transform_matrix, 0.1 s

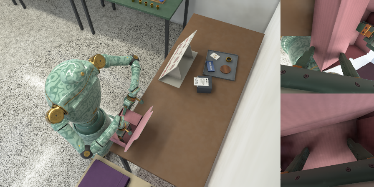R 456 -41 16, 15 0 -99, -1 -100 0, 100. L 376 106 67, -11 -56 -82, 1 -83 56, 64. Base. Camera 987 -524 1715, -31 42 -85, 87 48 -7
right matrix: 0.989 -0.006 0.147 0.456 -0.006 -1.000 -0.001 -0.041 0.147 0.000 -0.989 0.016; gripper: 0.100
left matrix: 0.994 0.008 -0.110 0.376 -0.055 -0.829 -0.556 0.106 -0.096 0.559 -0.824 0.067; gripper: 0.064
base: 0.000 0.000 0.000

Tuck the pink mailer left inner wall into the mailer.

right matrix: 0.990 -0.005 0.140 0.455 -0.005 -1.000 0.000 -0.042 0.140 -0.001 -0.990 0.006
left matrix: 0.987 0.007 -0.161 0.376 -0.063 -0.903 -0.425 0.105 -0.148 0.430 -0.891 0.060; gripper: 0.055
